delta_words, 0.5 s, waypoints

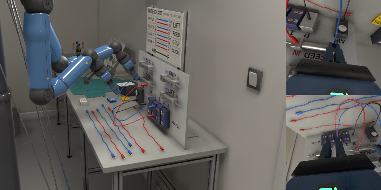R -124 507 1613, 54 82 20, -35 1 94, 18. L -29 517 1920, 53 82 20, -35 0 94, 10. Base. Camera 734, 1 31 95, 100 -2 0

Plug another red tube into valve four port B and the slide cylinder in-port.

R right 2 down 1 away 1 tipaway 0 L left 2 up 5 near 1 tipaway 0 open 15 B500500500
